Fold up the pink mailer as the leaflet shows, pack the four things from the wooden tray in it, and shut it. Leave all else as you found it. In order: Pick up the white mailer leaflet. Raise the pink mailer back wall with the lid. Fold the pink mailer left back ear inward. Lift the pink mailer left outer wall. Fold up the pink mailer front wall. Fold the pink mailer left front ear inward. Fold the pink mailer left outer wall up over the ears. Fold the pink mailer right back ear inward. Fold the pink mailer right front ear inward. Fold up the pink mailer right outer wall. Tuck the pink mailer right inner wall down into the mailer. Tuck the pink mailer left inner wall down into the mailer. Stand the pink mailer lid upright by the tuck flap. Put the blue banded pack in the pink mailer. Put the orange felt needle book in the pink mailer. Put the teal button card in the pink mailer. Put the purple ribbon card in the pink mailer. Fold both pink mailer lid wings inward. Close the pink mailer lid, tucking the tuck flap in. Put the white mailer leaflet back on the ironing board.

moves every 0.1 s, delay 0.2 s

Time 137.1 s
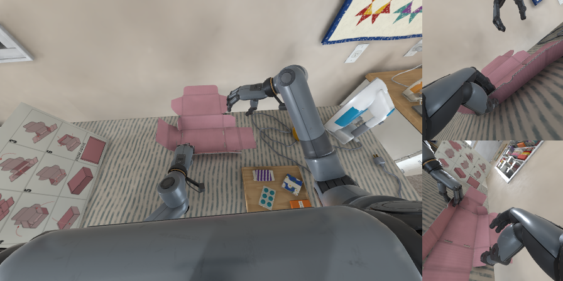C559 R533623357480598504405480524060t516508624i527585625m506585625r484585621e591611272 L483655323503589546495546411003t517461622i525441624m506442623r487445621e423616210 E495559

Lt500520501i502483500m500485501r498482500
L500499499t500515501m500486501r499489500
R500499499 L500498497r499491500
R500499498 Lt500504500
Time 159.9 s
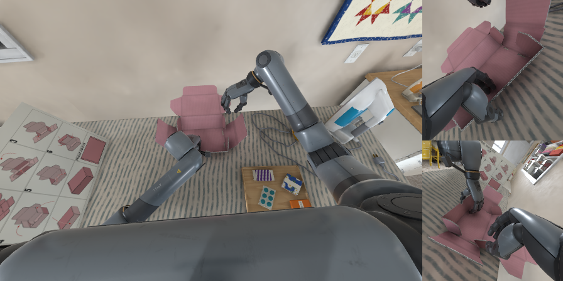C559 R527629362497599489400497497019t517530623i525565624m506566625r486568621e585601293 L487659327499599486489486402048t517485623i527420624m506422624r485421621e430622240 E495559

R484507506498499498500 Li500502500
R488510506499500498500t500501500i500499500m500499500r500498500 Li500502501
R494517504500500499500t500506499i500496499m500498499
R498523503t500501500i500499500m500499500 Li500502501m500498501
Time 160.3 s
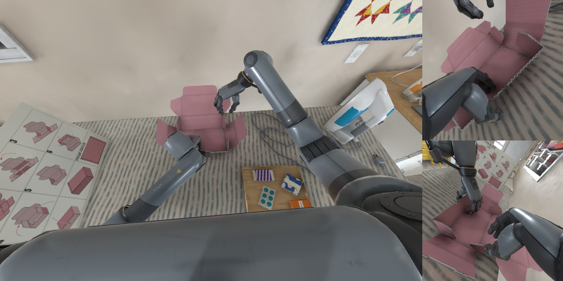C559 R521633364500599487400500496023t517527623i525566625m506567625r486567621e580600296 L487659327499599486489486402048t517485623i527420624m506421624r485421621e430622239 E495559

R500525502t500505499i500497499m500498499 Li500502501
R500525503t501509498i500495499m500497499
R500525503t500498501i500501500m500500501 Li500503501
R499521502t499499502i500498501m500497501r500495500
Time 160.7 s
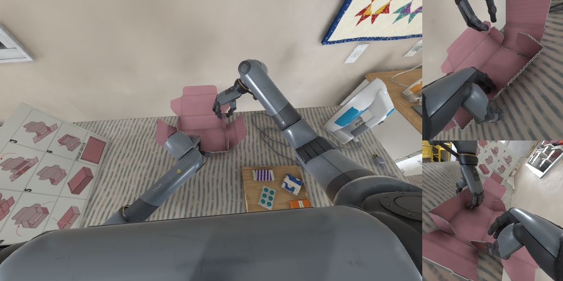C559 R520643365500599487400500496013t517533622i525562624m506564624r486566621e578601295 L487659327499599486489486402048t517485623i527421625m506420625r485421621e430622240 E495559

R499511501t499499501m500496500
R498503501t500504500i500496500m500494499r500495500 Lm500499500
Rt500505500i500495500m500495500r500495500 L498514495i500502500
R498500501t500504500i500495500m500496500r500495500
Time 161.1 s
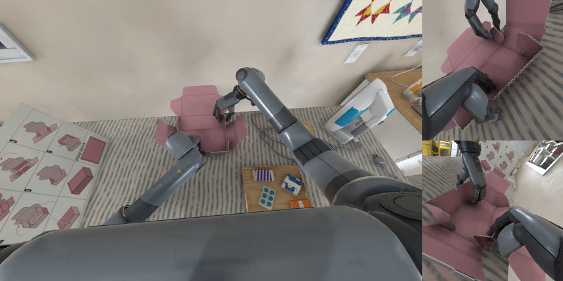C559 R520648365500599487400500496010t517533623i525560625m506560624r486561621e577602295 L487659327500599486489486402048t517485623i526421625m506420625r485421621e430622239 E495559

Rt500504500i500495500m500496500r500495500 Lm500500501
Rt500505500i499495500m500495500r500495500
R499501501t500505500i500495500m500495500r500495500
Rt501505498i500497499m500499499r500498499
